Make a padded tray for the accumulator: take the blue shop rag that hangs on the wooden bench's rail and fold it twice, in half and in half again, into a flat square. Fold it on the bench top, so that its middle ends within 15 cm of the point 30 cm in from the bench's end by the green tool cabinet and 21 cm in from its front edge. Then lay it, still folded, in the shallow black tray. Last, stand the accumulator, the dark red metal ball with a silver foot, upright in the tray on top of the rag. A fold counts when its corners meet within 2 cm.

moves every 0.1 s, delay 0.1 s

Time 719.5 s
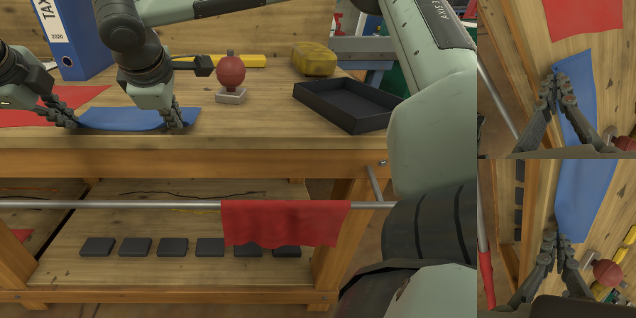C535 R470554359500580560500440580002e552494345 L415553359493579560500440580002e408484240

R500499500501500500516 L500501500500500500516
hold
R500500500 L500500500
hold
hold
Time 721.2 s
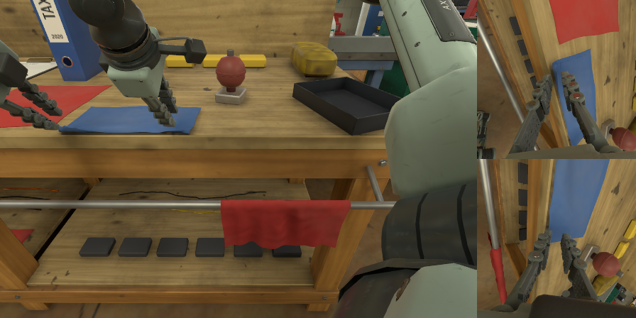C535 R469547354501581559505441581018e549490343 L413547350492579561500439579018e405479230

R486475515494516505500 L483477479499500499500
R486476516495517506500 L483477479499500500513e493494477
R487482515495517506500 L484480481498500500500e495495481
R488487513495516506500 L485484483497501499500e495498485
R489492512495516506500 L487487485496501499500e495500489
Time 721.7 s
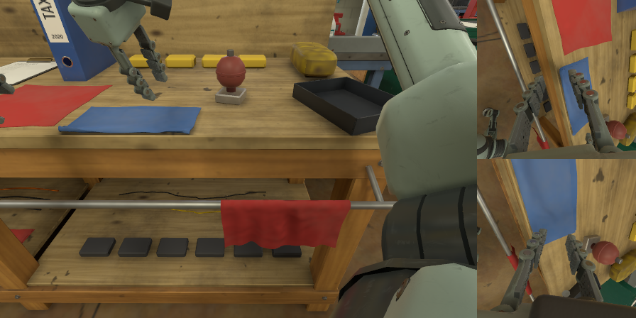C535 R461534361510588547538453580036e540485341 L404534337493580560500440580044e400475217

R490495510495517506500 L488489486496500499500
R491497510495517506500 L489490487495500499500
R491497510495517505500 L489491487495500499500
R491497510495516505500 L489491487495500499500
R491497510495516506500 L489491486495501499500
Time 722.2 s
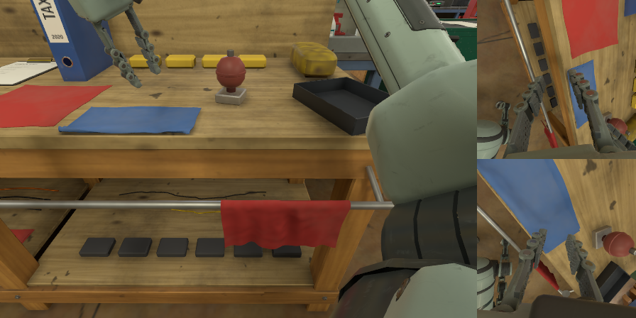C535 R456531367514593533566466567036e531486341 L397528329495585553499447585044e398476211

R491497510495517506500 L489490486496501500500
R490497510495517506500 L489490486496500500500
R490497510495517506500e488500498 L488490487495500499500
R491497510495517506500 L489490487495501499500
R490497510495516506500 L489491487495501499500
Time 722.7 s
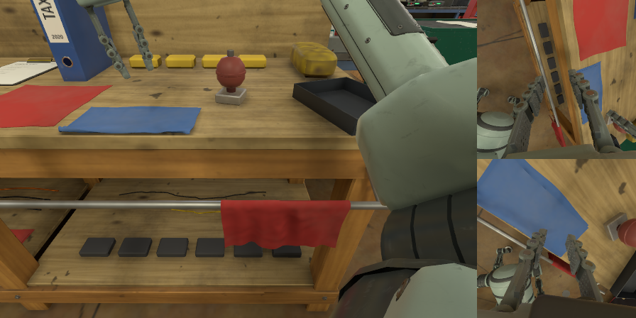C535 R451529372512597520586480547036e524487341 L392523322497588547500453588044e397476209

R490497510495516506500 L489491486496500499500
R490496509495517506500 L489491486496500499500
R491497509495517506500 L489490486495500499500e504496499
R492497509496515505500 L490491488495500500500
R493498509497512504500 L492492490496501500500
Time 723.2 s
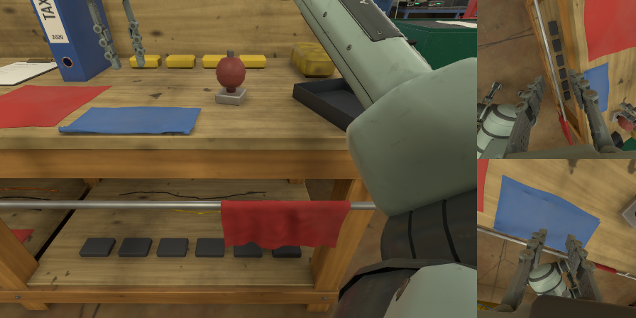C535 R445527378505600505599494515036e516489340 L385517314499592538499462592044e397475207

R494498505498508503500 L494496493
R496499503498505502500 L496498496499500500500
R499500502499503501500 L498499498
R500500501
R500500500 L500500500
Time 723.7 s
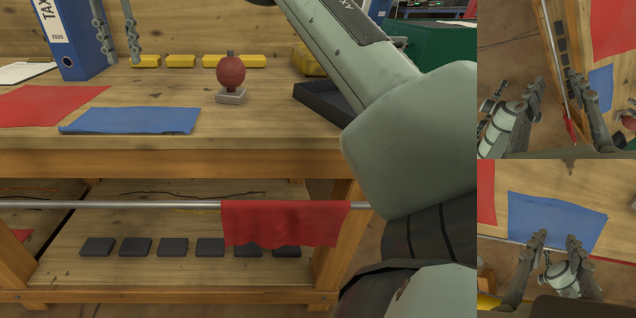C535 R442526380500600499600500501036e512491339 L382514310500594535500465594044e398475207

hold
R500501500
R501504498
R501510496
R501519493e515503506
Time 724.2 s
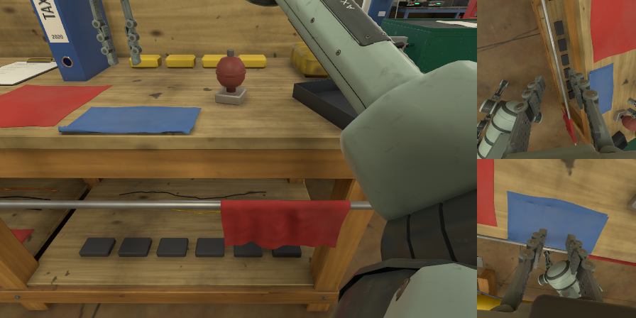C535 R442527380500600500600500500036e513491339 L382514310500594535500465594044e398475207

R502528490e519505508
R503534487
R503537487
R502533490
R501527492
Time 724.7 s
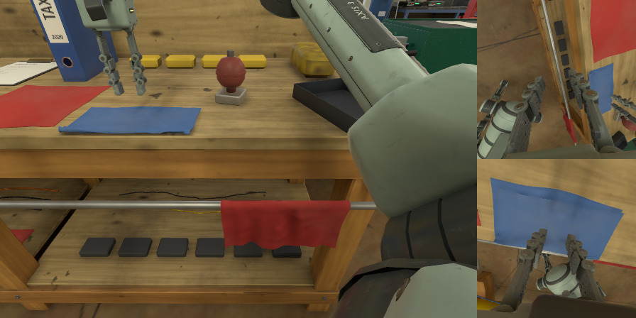C535 R444543374501600500600499500036e522495344 L382514310500594535500465594044e398475207

R500521496
R500516499
R500513500e502503501
R501511500e502500500
R500507500e502501500
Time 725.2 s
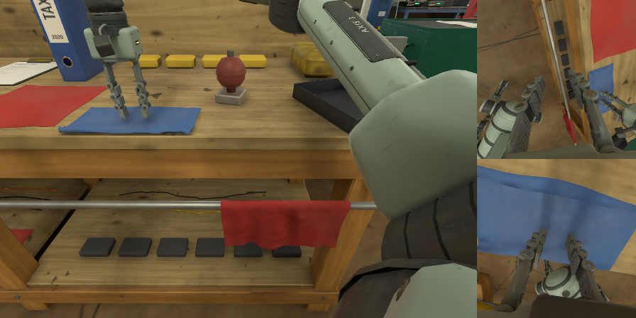C535 R444554372501600500600499500036e525500346 L382514310500594535500465594044e398475207

R500504500
R500502500
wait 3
R500501500
R499500501
R499500502
